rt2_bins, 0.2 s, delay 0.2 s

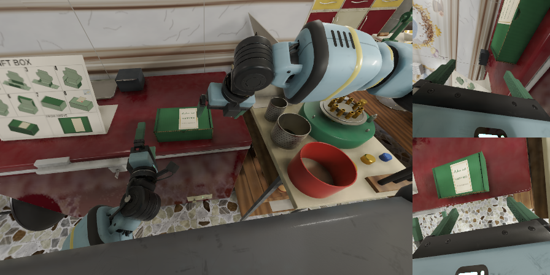R 513 -97 188, 38 18 -91, 1 -98 -19, 110. L 504 137 116, 100 3 -5, -5 1 -100, 110. Base. Head -8 52. Camera 171 -11 520, 61 -9 -79, -14 -99 0

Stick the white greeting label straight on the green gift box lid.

0 128 128 128 128 128 128 1 122 146 137 128 128 128 0 128 128 128 128 128
